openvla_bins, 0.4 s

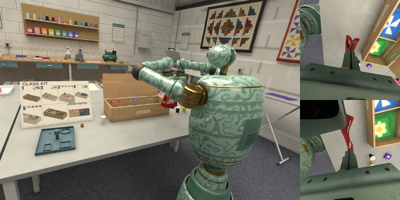R 206 -67 1274, -15 95 28, -51 -32 80, 2. L 123 -61 1222, 4 92 39, -51 -32 80, 2. Base. Camera 1368, 10 -95 -31

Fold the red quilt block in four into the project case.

128 128 128 128 128 128 0 128 128 128 128 128 128 0 149 208 128
